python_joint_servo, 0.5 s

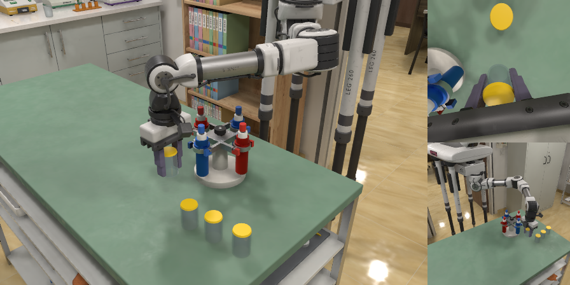R joints -37 99 95 78 79 88 57, 839 -21 108, -1 0 -100, 99 -13 -1, 38. Torso joints 687. Base. Camera 1400 506 608, -71 -50 -50, -58 81 0
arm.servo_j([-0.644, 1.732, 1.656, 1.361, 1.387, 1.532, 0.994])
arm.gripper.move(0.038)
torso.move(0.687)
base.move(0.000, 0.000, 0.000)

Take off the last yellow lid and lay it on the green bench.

arm.servo_j([-0.562, 1.603, 1.744, 1.175, 1.475, 1.427, 1.094])
arm.gripper.move(0.028)
